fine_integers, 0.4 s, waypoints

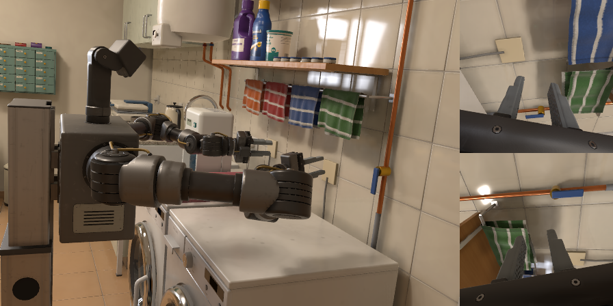R 675 -122 1120, 97 17 18, 20 -10 -98, 31. L 678 237 1104, 98 -18 1, -7 -32 95, 34. Base. Camera -50 -1242 1375, 36 92 -18, 93 -35 8
67506,-12168,111954,-12235,8945,-12561,3083,67792,23677,110356,14900,8704,13254,3434,0,0,0

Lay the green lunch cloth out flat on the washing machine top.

68938,-8550,113332,-10401,8400,-12757,3083,68918,20167,112623,11471,8601,13429,3434,-1,0,0
